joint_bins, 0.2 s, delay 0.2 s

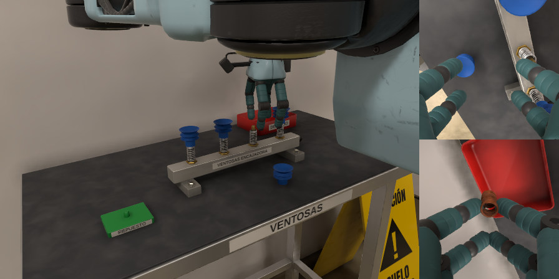R joints 108 26 -124 63 -72 60 52, 663 -208 152, 31 1 -95, -90 34 -28, 10, tips 19 -13 130, 19 13 130, -19 6 127, -19 -6 127. L joints 93 17 -94 101 91 -87 -116, 406 -10 133, 1 0 -100, 94 -34 1, 50, tips 19 33 131, 19 -33 131, -19 -32 131, -19 32 131. Torso joints 711. Base. Camera -96 381 333, 83 -43 -36, -48 -88 -5

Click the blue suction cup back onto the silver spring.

128 128 128 128 128 128 128 0 128 128 128 128 128 128 128 128 128 128 128 128 124 117 123 124 123 133 136 115 128 128 128 128 128 128 128 128 128 128 128 128 128 128 128 128
